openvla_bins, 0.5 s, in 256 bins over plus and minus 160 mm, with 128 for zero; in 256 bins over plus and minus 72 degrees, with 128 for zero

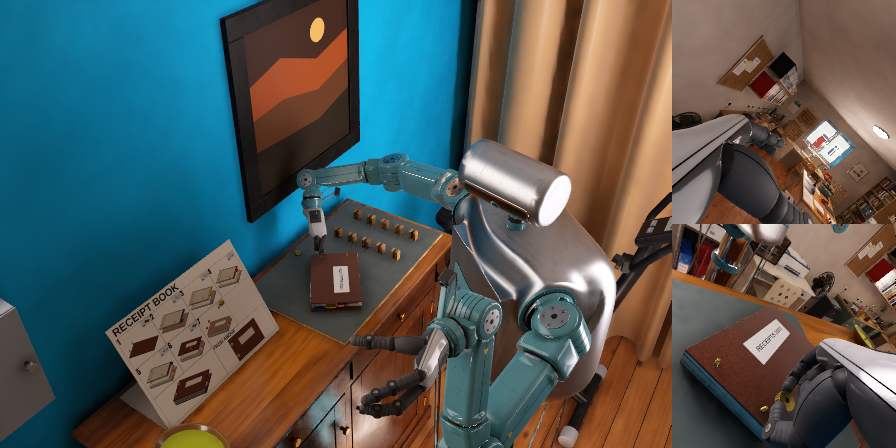R -49 82 2036, 3 81 59, 10 58 -81, 7, tips 18 31 107, 18 62 108, 6 45 63. L 40 212 942, -99 9 -7, -11 -59 80, 96, tips 15 12 123, 21 -106 124, 4 -106 125. Base. Camera 1339, -3 -81 -59

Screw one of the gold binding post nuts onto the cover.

132 142 140 128 129 129 0 128 128 128 128 128 128 128 128 128 128 128 128 128 128 128 255 128 128 128 128 128 128 128 128 128 128 128 128
